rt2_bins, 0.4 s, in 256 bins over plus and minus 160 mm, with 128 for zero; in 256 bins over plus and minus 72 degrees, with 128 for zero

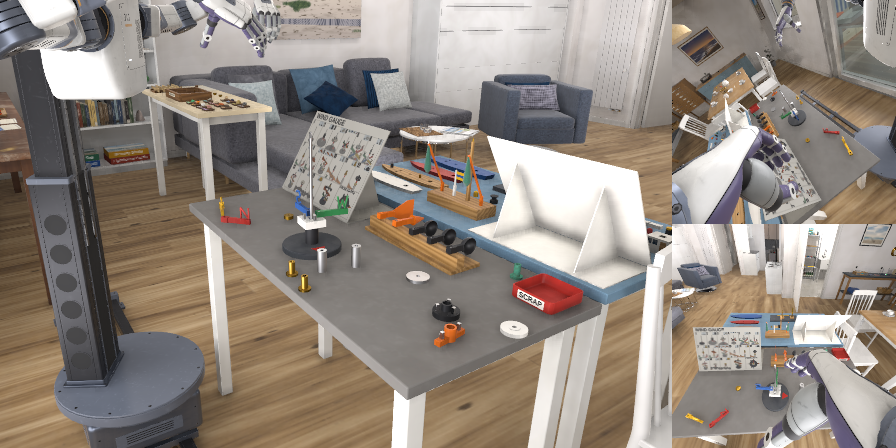R 417 -262 530, -13 52 -84, 98 16 -6, 96, tips 15 -12 123, 21 106 124, 4 106 125, -13 107 122, -28 104 102. L 421 399 513, -13 -5 -99, -38 93 0, 28, tips 15 -25 124, 21 -69 125, 4 -69 125, -13 -69 122, -28 -71 109. Base. Camera 584 -1531 598, 4 93 -36, 100 -4 0

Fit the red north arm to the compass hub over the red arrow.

0 103 215 160 172 154 140 0 128 128 128 128 128 128 128 128 128 128 128 128 128 128 128 128 128 128 128 128 128 180 128 128 128 128 128 128 128 128 128 128 128 128 128 128 128 128 128 128
